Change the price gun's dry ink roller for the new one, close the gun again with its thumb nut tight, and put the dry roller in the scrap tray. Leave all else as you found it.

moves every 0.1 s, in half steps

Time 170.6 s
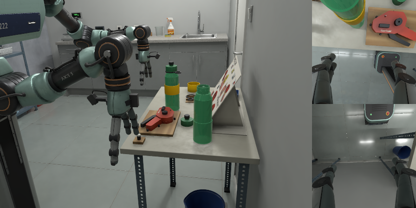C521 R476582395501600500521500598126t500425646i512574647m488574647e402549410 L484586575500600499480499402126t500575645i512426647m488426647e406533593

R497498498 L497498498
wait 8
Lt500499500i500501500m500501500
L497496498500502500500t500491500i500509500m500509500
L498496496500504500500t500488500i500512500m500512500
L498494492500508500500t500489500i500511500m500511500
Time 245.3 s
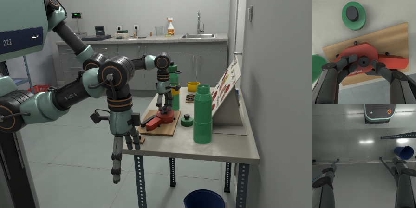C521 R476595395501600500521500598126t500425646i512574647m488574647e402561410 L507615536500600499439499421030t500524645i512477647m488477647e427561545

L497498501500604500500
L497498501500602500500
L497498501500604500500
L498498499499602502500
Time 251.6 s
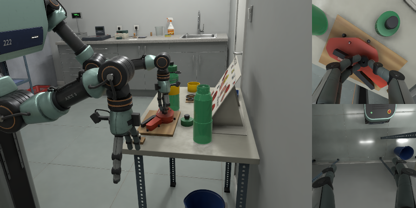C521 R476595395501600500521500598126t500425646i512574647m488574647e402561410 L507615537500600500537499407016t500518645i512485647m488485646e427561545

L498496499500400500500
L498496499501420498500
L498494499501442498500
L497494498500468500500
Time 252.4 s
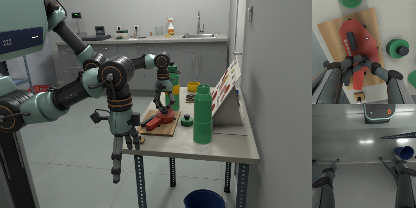C521 R476595395501600500521500598126t500425646i512574647m488574647e402561410 L506614537501600500587499450008t500512643i512487646m488487645e427561546

Li500503499m500502499
Lt500498499
Lt500497499i500504499m500503499
hold
Lt500501500i500501499m500500499
Lt500507501i500494500m500494500
Lt500511502i500490501m500490501
Lt500512503i500490501
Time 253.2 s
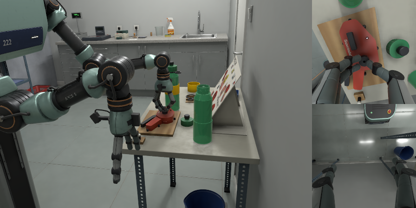C521 R476595395501600500521500598126t500425646i512574647m488574647e402561410 L506614537501600500586499450016t500516643i512483646m488483645e427561546

Lt500512503
Lt500505501
Lt500501500
hold
Lt500498500
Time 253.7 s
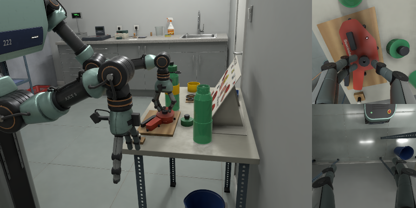C521 R476595395501600500521500598126t500425646i512574647m488574647e402561410 L506615537501600500586499450031t500525646i512477646m488477646e427561545

L498498499500504500500t500499500
L498498499500522500500
L498498499500544500500
L497500501500570500500
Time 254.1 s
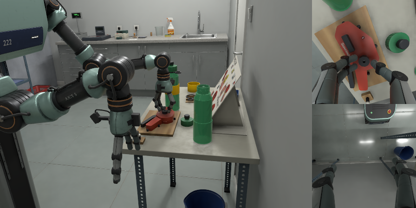C521 R476595395501600500521500598126t500425646i512574647m488574647e402561410 L506615537500600500572500431030t500524646i512477646m488477646e427561545

L497500501500592500500
L497500501500602500500
L498500499500604500500
L498500499500604500500
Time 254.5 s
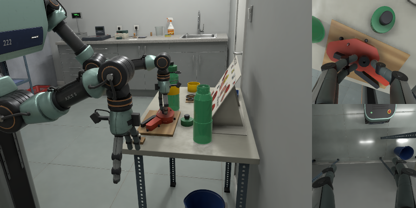C521 R476595395501600500521500598126t500425646i512574647m488574647e402561410 L507615536500600500503500400030t500524646i512477646m488477646e427561545

L498498499500604500500
L497500501500604500500
L497500501500604500500
L498500499499604502500
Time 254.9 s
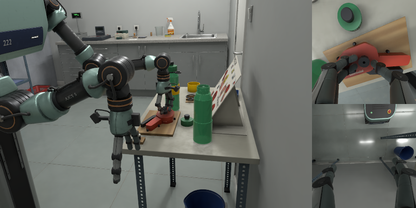C521 R476595395501600500521500598126t500425646i512574647m488574647e402561410 L507616536499600500431500427030t500524646i512477646m488477646e427561545

L498498499497602501500
L498500499498602499500
L497500501500602500500
L497500501500602500500
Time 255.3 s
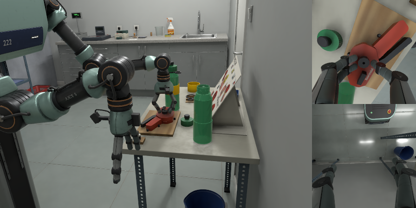C521 R476595395501600500521500598126t500425646i512574647m488574647e402561410 L506616535499600500400499497030t500524646i512477646m488477646e427561545

L498500499500602500500
L498500499500602500500
L498498499500604500500
L497498501500602500500
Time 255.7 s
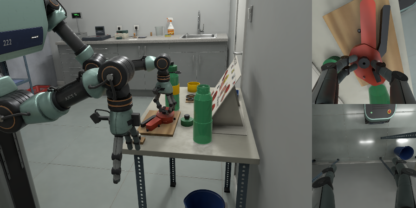C521 R476595395501600500521500598126t500425646i512574647m488574647e402561410 L506616535499600501427499569030t500524646i512477646m488477646e427561545

L497500501500602500500
L497498501499602502500
L496498500499604502500
L497496501500602500500
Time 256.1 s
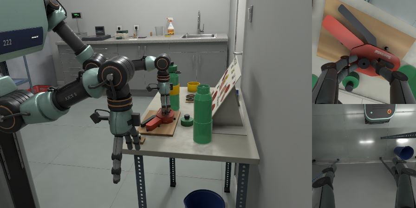C521 R476595395501600500521500598126t500425646i512574647m488574647e402561410 L505617536498600501496499600030t500524646i512477646m488477646e427561545

L497498501500602500500
L498498499500606500500
L498498499500604500500
L498496499500602500500
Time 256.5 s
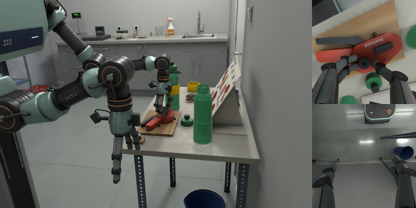C521 R476595395501600500521500598126t500425646i512574647m488574647e402561410 L505617537499600502568499573030t500524646i512477646m488477646e427561545

L498496499498598499500
L498498499498582499500
L497500501500558500500
L497498501500532500500
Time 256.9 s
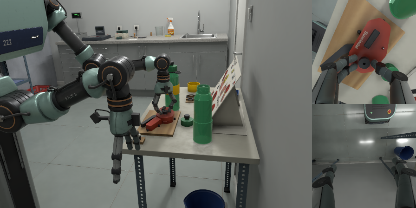C521 R476595395501600500521500598126t500425646i512574647m488574647e402561410 L505617537500600501596499527030t500524646i512477646m488477646e427561545

hold
hold
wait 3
L497500501
hold
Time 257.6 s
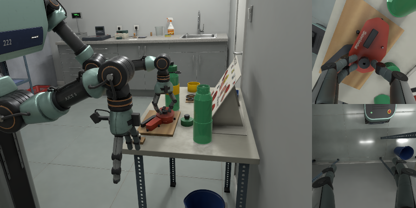C521 R476595395501600500521500598126t500425646i512574647m488574647e402561410 L505617537500600501597499525030t500524646i512477646m488477646e426561545

hold
hold
Lt500494500i500504501m500504501
L498500499
Lt500494500i500505500m500504500
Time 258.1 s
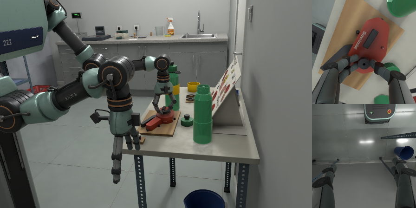C521 R476595395501600500521500598126t500425646i512574647m488574647e402561410 L505617537500600501597499525023t500520646i512480647m488480647e426561545

L497500501500496500500t500500499i500506500m500506500
L496498500500478500500t500501500i500506500m500506500
L496498500502456501500i500506500m500501500
L498498499500428500500t500499499i500502499m500502499
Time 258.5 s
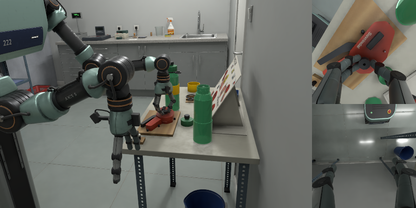C521 R476595395501600500521500598126t500425646i512574647m488574647e402561410 L505617537500600501588500547021t500522646i512485647m488483647e427561545

L500498500500408500500t500490497i500505498m500506498
L499498502500398500500t500483494i500510496m500512496
L498498499501396498500t500480492i500515494m500515494
L498496499501396498500m500515494
